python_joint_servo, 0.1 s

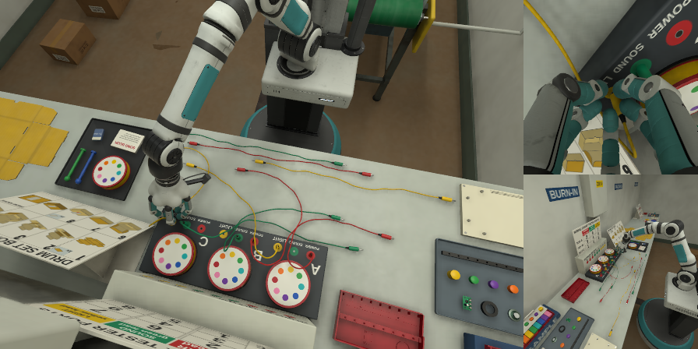R joints 22 29 91 6 37 -10, 684 -224 67, 40 -11 -91, 88 -25 41, 20, tips 0 -18 147, 17 -6 147, 11 14 146, -11 15 147, -17 -6 147. Torso joints 496. Base. Camera 808 116 819, -37 -15 -92, -24 97 -6
arm.servo_j([0.386, 0.510, 1.581, 0.102, 0.648, -0.179])
arm.gripper.move(0.020)
arm.move_thumb(0.000, -0.018, 0.147)
arm.move_index(0.017, -0.006, 0.147)
arm.move_middle(0.011, 0.014, 0.146)
arm.move_ring(-0.011, 0.015, 0.147)
arm.move_little(-0.017, -0.006, 0.147)
torso.move(0.496)
base.move(0.000, 0.000, 0.000)

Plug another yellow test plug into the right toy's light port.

arm.servo_j([0.382, 0.535, 1.526, 0.084, 0.719, -0.151])
arm.gripper.move(0.026)
arm.move_thumb(0.000, -0.026, 0.147)
arm.move_index(0.025, -0.008, 0.146)
arm.move_middle(0.003, 0.020, 0.140)
arm.move_ring(-0.002, 0.020, 0.140)
arm.move_little(-0.024, -0.008, 0.146)
